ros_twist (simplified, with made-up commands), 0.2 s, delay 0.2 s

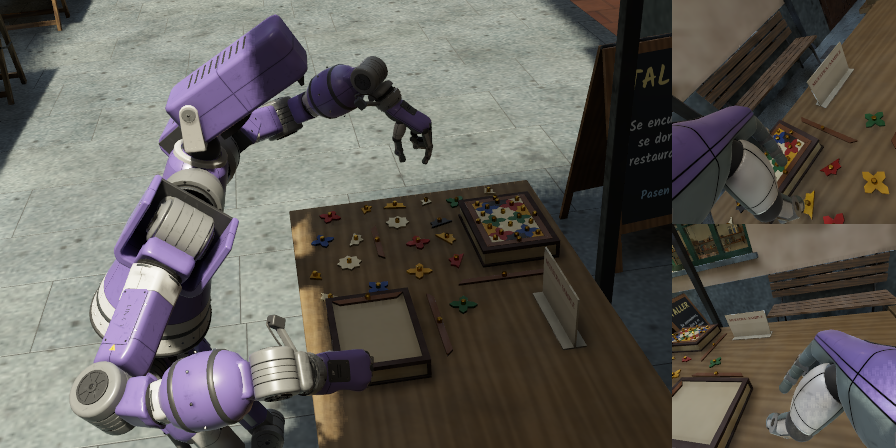R 335 -346 211, -5 71 -71, 100 6 0, 15, tips 15 26 124, 15 68 125, 6 44 74, -10 40 66. L 476 330 259, -1 0 -100, -96 29 1, 24, tips 15 -19 124, 15 -72 125, 6 -44 74, -10 -40 66. Base. Camera 438 -1413 1135, -8 85 -51, 100 4 -9

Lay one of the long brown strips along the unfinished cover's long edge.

right_twist: {linear: {x: 0.000, y: 0.000, z: 0.000}, angular: {x: 0.00, y: 0.00, z: 0.00}}
right_gripper: {position: 0.014}
right_thumb: {thumb_x: 0.000, thumb_y: 0.000, thumb_z: 0.000}
right_index: {index_x: 0.000, index_y: 0.000, index_z: 0.000}
right_middle: {middle_x: 0.000, middle_y: 0.000, middle_z: 0.000}
right_ring: {ring_x: 0.000, ring_y: 0.000, ring_z: 0.000}
left_twist: {linear: {x: 0.134, y: -0.099, z: -0.105}, angular: {x: 0.01, y: -0.01, z: -0.42}}
left_gripper: {position: 0.010}
left_thumb: {thumb_x: 0.000, thumb_y: -0.025, thumb_z: -0.005}
left_index: {index_x: 0.003, index_y: 0.032, index_z: -0.005}
left_middle: {middle_x: 0.000, middle_y: -0.001, middle_z: -0.005}
left_ring: {ring_x: 0.000, ring_y: 0.000, ring_z: 0.000}
cmd_vel: {linear: {x: 0.000, y: 0.000}, angular: {z: 0.00}}
